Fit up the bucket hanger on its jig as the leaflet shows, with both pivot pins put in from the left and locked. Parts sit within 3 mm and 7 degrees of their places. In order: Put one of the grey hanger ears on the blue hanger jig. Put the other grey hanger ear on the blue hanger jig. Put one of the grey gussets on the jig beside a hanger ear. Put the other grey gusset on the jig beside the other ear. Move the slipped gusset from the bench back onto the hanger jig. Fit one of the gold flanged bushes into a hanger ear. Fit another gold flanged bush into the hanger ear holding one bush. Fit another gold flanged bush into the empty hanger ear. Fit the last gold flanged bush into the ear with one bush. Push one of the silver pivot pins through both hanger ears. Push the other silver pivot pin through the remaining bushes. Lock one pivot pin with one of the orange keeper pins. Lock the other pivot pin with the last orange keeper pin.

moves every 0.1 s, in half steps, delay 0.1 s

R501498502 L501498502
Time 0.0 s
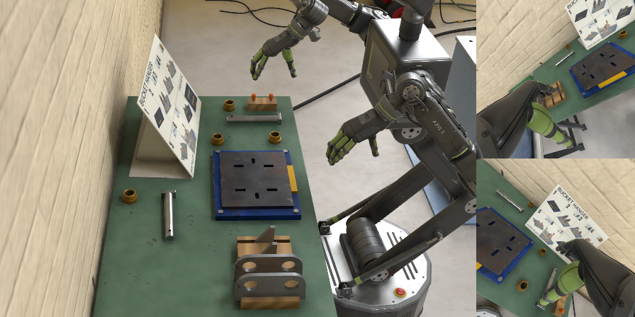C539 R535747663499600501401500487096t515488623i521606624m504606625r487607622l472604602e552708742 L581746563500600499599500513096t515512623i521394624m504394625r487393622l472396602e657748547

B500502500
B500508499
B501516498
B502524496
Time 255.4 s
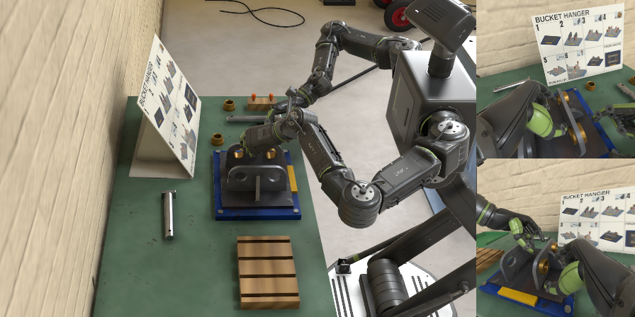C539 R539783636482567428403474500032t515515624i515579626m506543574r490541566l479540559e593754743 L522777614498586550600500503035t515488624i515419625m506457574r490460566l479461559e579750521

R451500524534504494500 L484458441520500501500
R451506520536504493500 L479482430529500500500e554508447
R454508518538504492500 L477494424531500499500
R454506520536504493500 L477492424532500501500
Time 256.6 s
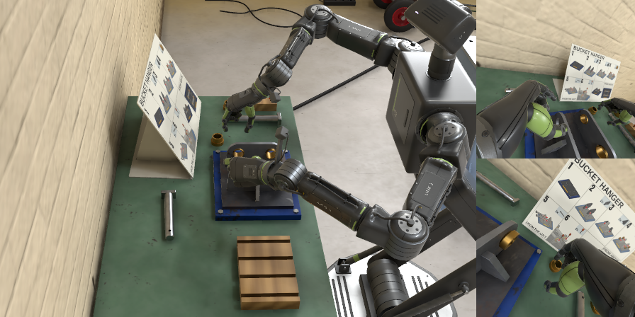C539 R507790653492600501401492494032t515515624i515579626m506543574r490541566l479540559e573732723 L512767582497554584600500503036t515489624i515418625m506457574r490460566l479461559e602755502

R454512520534502494500
R455510519536502496500
R463508517531502497500
R473506513522502498500e481492453
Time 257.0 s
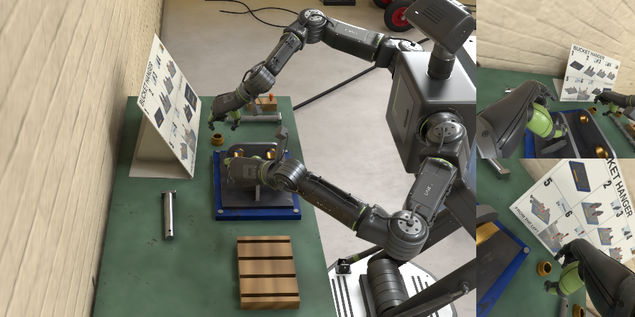C539 R497793658497596527400498494032t515515624i515579626m506543574r490541566l479540559e566730710 L512767582497554584600500503036t515489624i515418625m506457574r490460566l479461559e602755502

R484502508512502500500e490496473
hold
R502500503
R504498502500500500500
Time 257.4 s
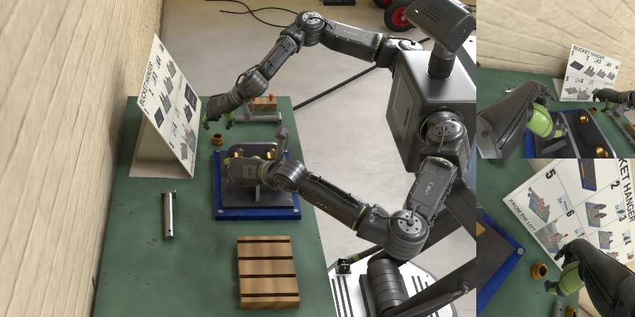C539 R494793659498594534400500495032t515515624i515579626m506543574r490541566l479540559e564729704 L512767582497554584600500503036t515489624i515418625m506457574r490460566l479461559e602754502

hold
hold
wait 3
R500498504 L502496503
hold
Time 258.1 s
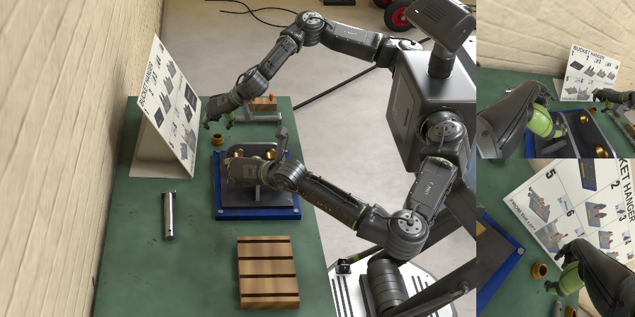C539 R494793659498594535400500495032t515515624i515579626m506543574r490541566l479540559e564729704 L512767582497554584600500503036t515489624i515418625m506457574r490460566l479461559e602754502

R502500503
hold
hold
R504508502
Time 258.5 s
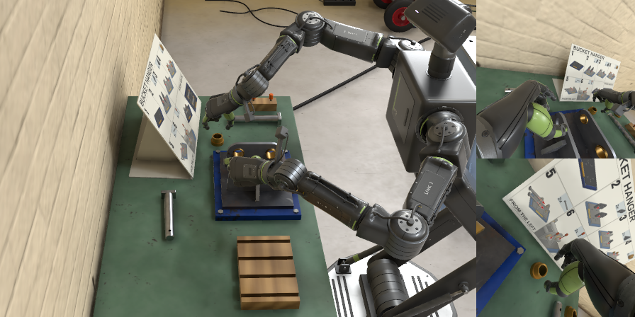C539 R494793659498594535400500495032t515515624i515579626m506543574r490541566l479540559e564729704 L512767582497554584600500503036t515489624i515418625m506457574r490460566l479461559e602754502

R504522502
R504536502 L502498503
R504542502
R501534502
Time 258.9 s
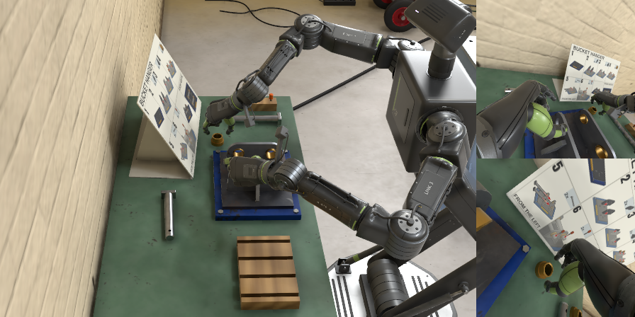C539 R494799660498594535400500495032t515515624i515579626m506543574r490541566l479540559e563732704 L512767582497554584600500503036t515489624i515418625m506457574r490460566l479461559e602754502

R501520502
R503506501
hold
hold
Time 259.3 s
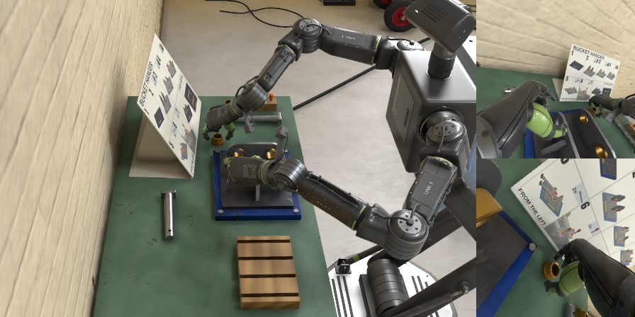C539 R494804659498594535400500495032t515515624i515579626m506543574r490541566l479540559e563735704 L512767582497554584600500503036t515489624i515418625m506457574r490460566l479461559e602754502

hold
Rt500505500i500495500
hold
Rt500505500i500495500
Rt500504500i500494500
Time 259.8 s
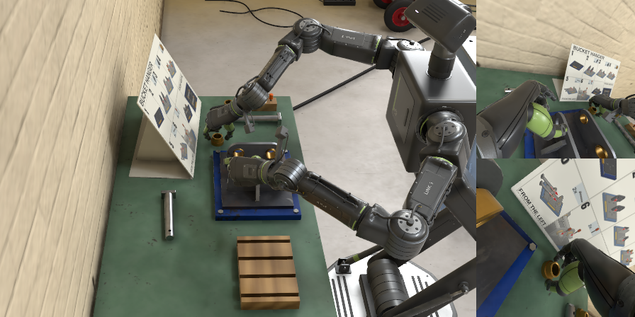C539 R494804659498594535400500495026t515519624i515575626m506543574r490541566l479540559e563735704 L512767582497554584600500503036t515489624i515418625m506457574r490460566l479461559e602754502

Rt500504500i500494500
Rt500504500i500494500
Rt500504500i500499500
Rt500504500
